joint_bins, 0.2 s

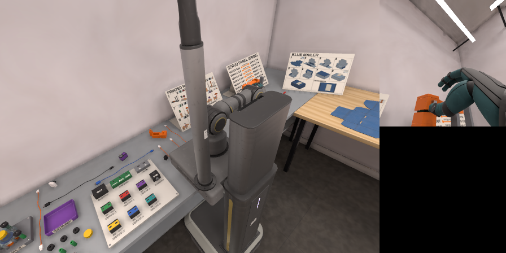R joints 91 81 -3 60 -56 -102 73, 229 -532 212, 100 -2 -6, 4 -49 87, 38, tips 13 14 105, 20 65 105, 5 65 105. Torso joints 585. Base. Camera -386 402 785, 66 -42 -62, -61 -78 -11

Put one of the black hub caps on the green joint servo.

121 104 114 142 115 136 126 215 128 119 128 128 137 128 128 137 128 128 128 128 128
